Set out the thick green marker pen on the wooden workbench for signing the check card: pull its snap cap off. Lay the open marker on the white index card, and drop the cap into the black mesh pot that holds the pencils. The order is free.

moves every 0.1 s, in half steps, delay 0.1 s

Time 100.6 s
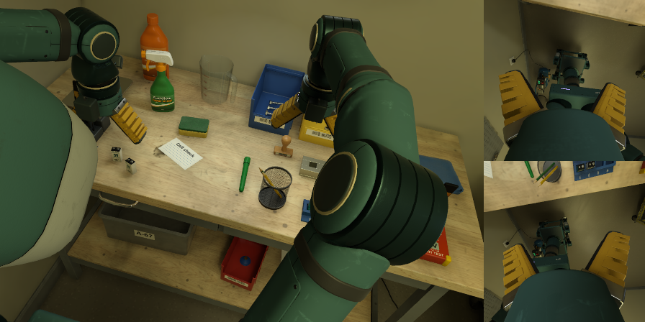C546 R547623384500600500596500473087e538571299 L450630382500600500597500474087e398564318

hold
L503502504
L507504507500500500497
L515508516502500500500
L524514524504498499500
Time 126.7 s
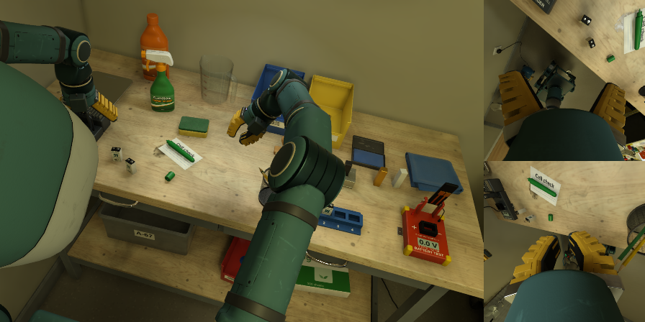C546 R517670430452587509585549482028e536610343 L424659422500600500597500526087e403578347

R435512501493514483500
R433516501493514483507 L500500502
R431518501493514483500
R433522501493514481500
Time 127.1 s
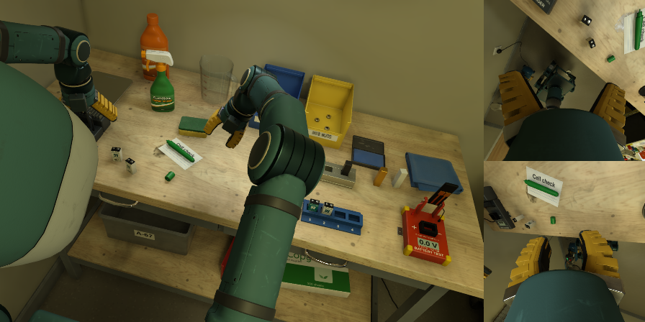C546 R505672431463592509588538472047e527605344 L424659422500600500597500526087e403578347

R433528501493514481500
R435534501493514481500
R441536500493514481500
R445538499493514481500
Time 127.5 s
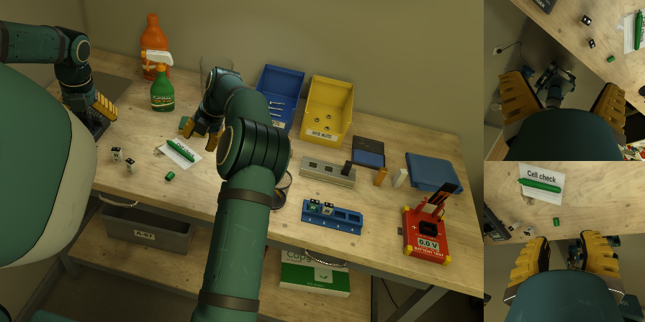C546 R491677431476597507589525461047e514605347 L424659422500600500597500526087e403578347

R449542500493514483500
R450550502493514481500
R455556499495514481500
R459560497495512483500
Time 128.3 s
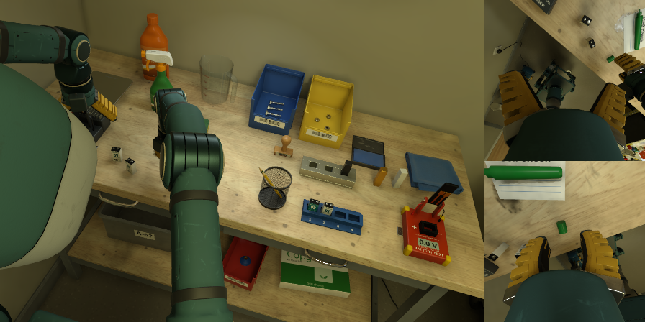C546 R473699431499600500584501445047e492620354 L424659422500600500597500526087e403578347

R496530501500500500500
R498518500
hold
hold
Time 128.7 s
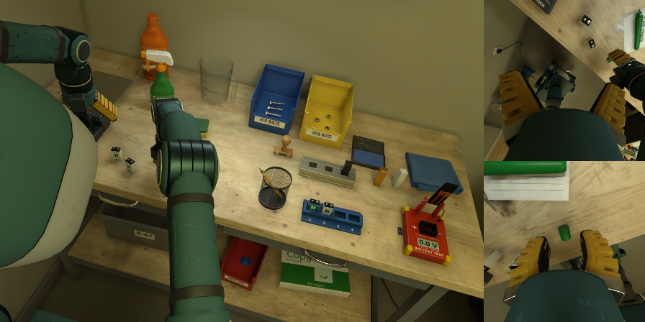C546 R472705431499600500584500445047e490624355 L424659422500600500597500526087e403578347

hold
R500504498500500500497
R498510498
R497516496
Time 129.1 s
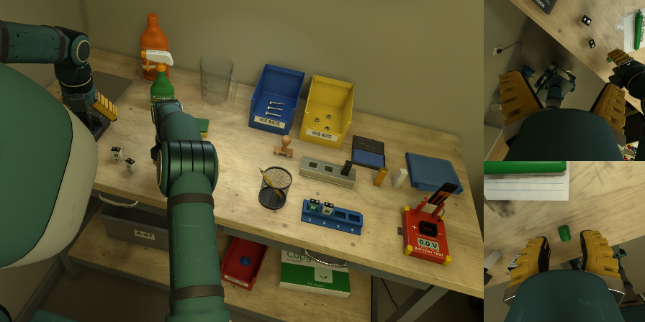C546 R472706431499600500584500445047e490624355 L424659422500600500597500526087e403578347

R497520496500500500493
R499524496
R500524498500500500495
R500524500
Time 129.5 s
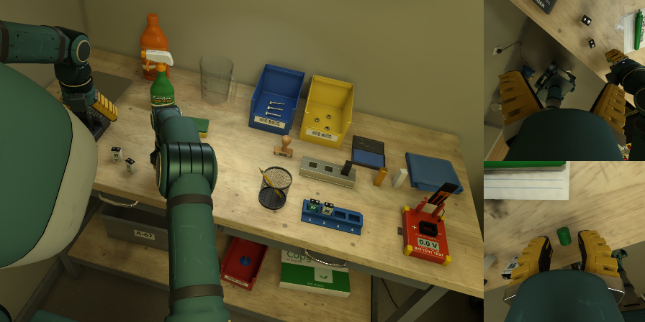C546 R472711430499600500584500445039e490626356 L424659422500600500597500526087e403578347

R500522500
R500516498
R500510498
R500506498
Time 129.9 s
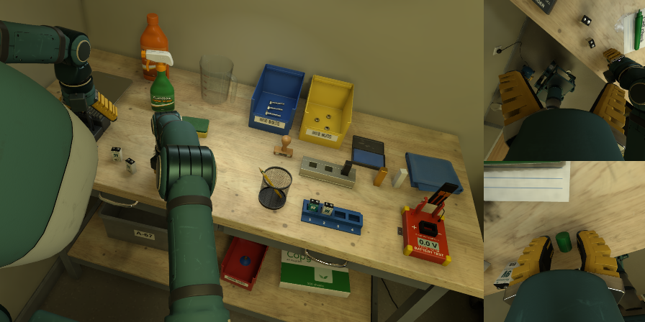C546 R471714430499600500584500445038e490629356 L424659422500600500597500526087e403578347

hold
hold
R500500500500500500488
hold
hold
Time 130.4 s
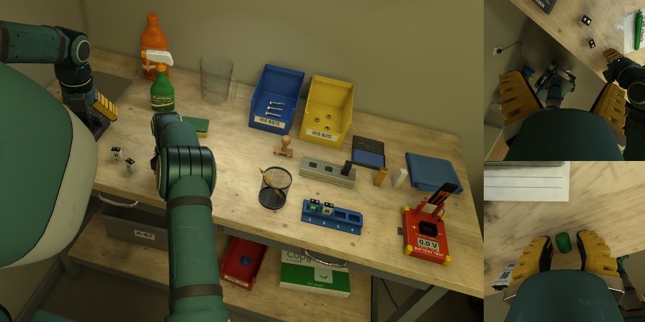C546 R471715430499600500584500445038e490629356 L424659422500600500597500526087e403578347

hold
R500500500500500500485
hold
hold
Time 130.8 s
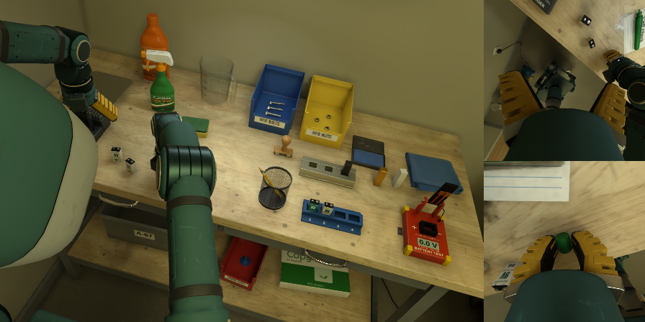C546 R471715430499600500584500445019e490629356 L424659422500600500597500526087e403578347

hold
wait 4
R500496500
R500490502
R502480502
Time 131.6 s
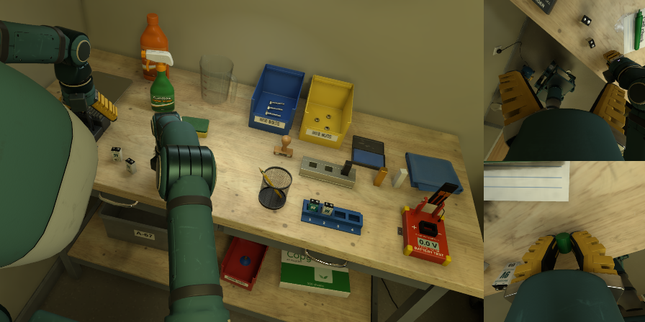C546 R471714430499600500584500445019e490629356 L424659422500600500597500526087e403578347

R505472503
R512462502
R521456503
R529450503
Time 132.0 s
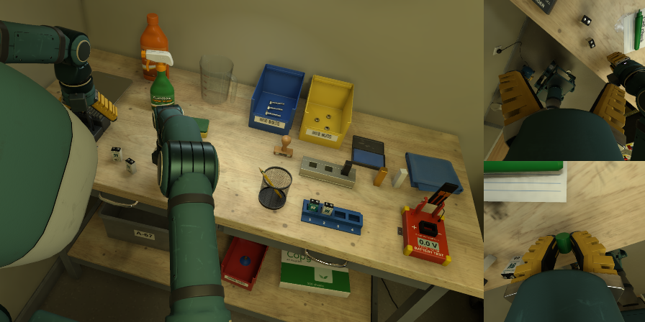C546 R473708430499600500584500445019e491625355 L424659422500600500597500526087e403578347

R537448504
R545448505
R553450503
R559454502
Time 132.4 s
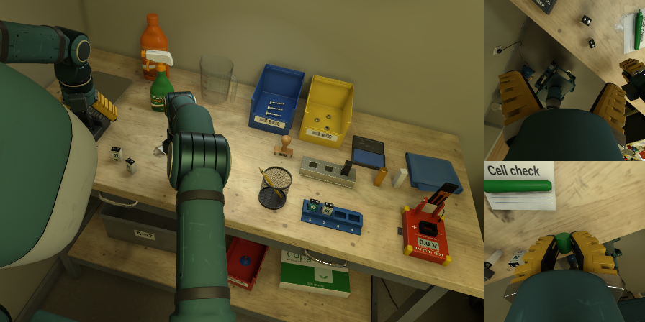C546 R481698431499600500583500445019e495619354 L424659422500600500597500526087e403578347

R563460502
R563462500
R560464498
R564466497
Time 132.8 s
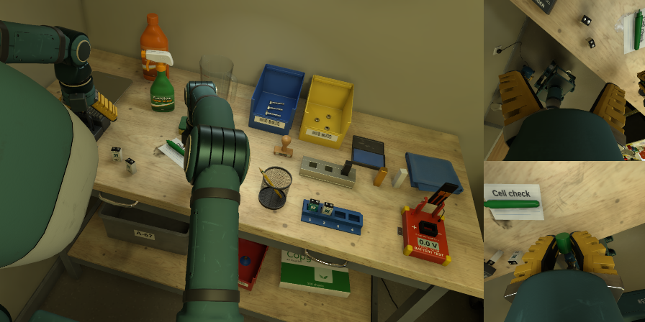C546 R494689431499600500584501445019e502613352 L424659422500600500597500526087e403578347

R566472497
R570474496
R572476494
R573478490
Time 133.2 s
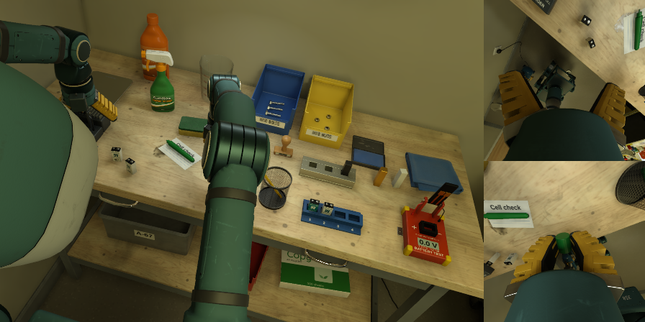C546 R508683430499600500584500445019e510609350 L424659422500600500597500526087e403578347

R573480486
R575482485500502498500
R573486488
R573490486
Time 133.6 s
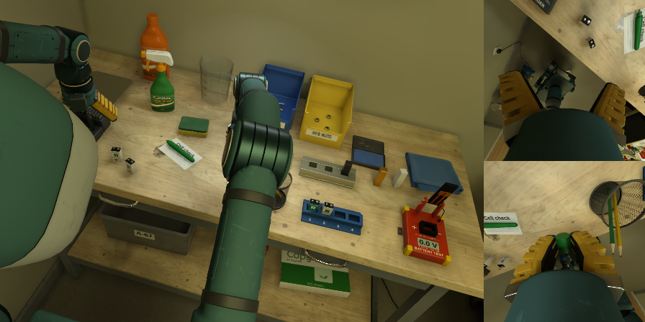C546 R523679427500600500583500444019e517606347 L424659422500600500597500526087e403578347

R570496482
R571498478
R569500476
R565508475
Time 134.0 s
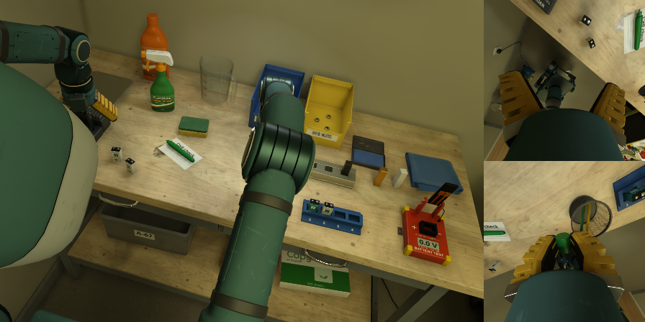C546 R538678423500600500583500444019e525604344 L424659422500600500597500526087e403578347

R557520476
R543532481
R526536487
R515536493
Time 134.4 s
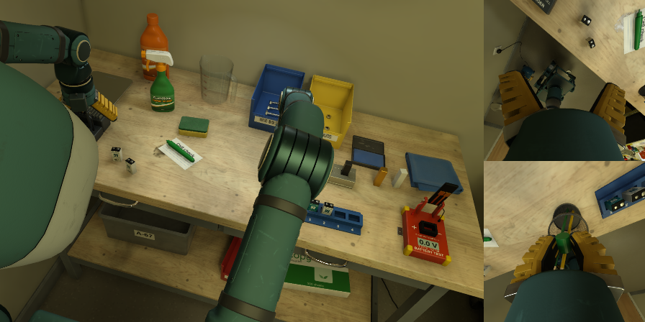C546 R548683419500600500583500444019e531603342 L424659422500600500597500526087e403578347

R506532497
R500524498
R500514498
R500506500
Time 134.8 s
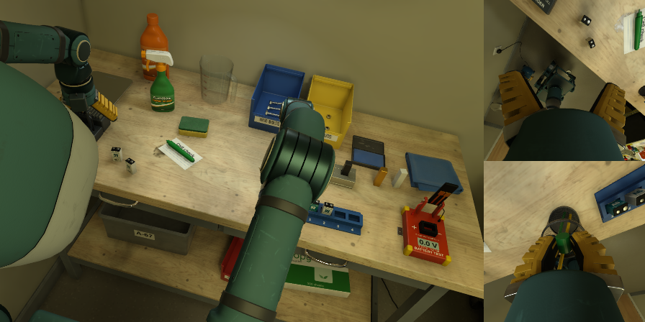C546 R549689418500600500583500444019e532606343 L424659422500600500597500526087e403578347

hold
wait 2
R500500500500500500519
hold
hold
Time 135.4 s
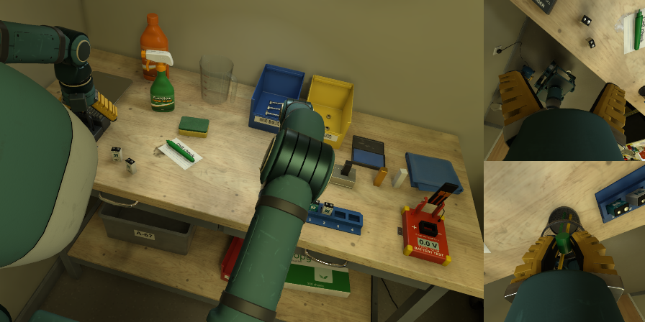C546 R549689418500600500583500444019e532606343 L424659422500600500597500526087e403578347

hold
hold
hold
hold
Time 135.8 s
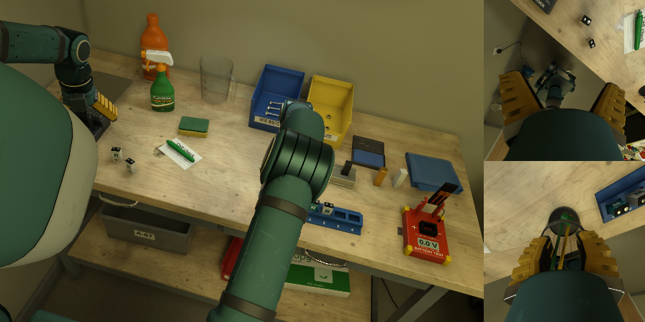C546 R549689418500600500583500444038e532606343 L424659422500600500597500526087e403578347

hold
R502490500
R502480500
R504462497
R507452493
R510440488
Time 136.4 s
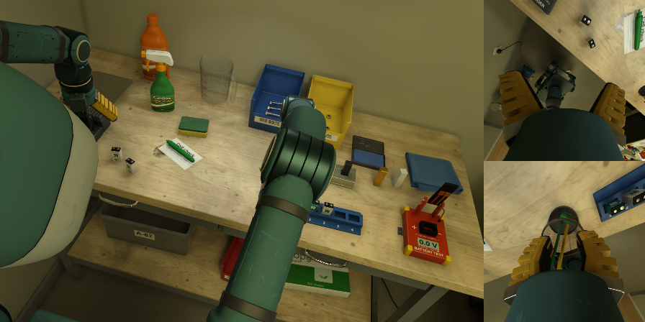C546 R550685418500600500583500444038e532604342 L424659422500600500597500526087e403578347

R513436484500500500511
R516434477
R519436470500500500526
R521440466
